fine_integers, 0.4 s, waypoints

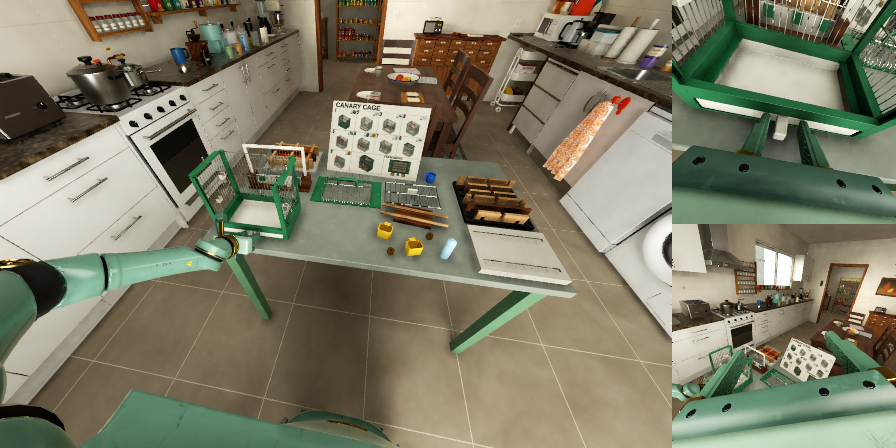R 467 -188 681, 81 59 -7, 58 -75 32, 110. L 582 393 25, 82 0 -57, 0 -100 0, 38. Base. Head 10 47. Camera 137 14 614, 68 12 -73, 17 -98 0
46654,-18832,68074,-19155,-9920,-19870,11000,58179,39275,2501,-27812,-3,-14557,3837,0,0,0,1759,8145

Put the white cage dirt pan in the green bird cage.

46687,-18847,68047,-19169,-9916,-19849,11000,57699,39337,3027,-27806,-8,-14555,3835,-5,-9,3,1758,8145
